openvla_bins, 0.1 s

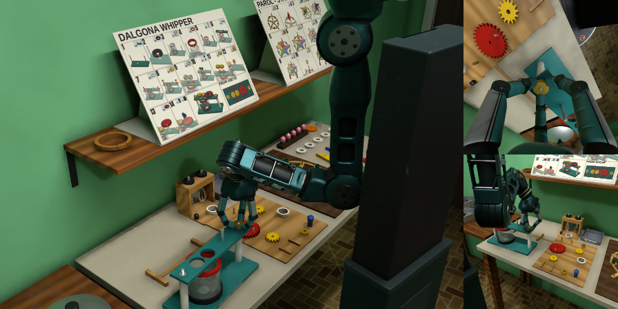R 20 181 1313, 0 89 45, -25 44 -86, 19, tips 0 -16 151, 15 9 151, -18 10 152. Base. Camera 1698, 0 -89 -45

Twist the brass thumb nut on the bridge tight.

128 128 128 128 131 129 46 128 128 128 128 128 128 128 128 128 128 128 128
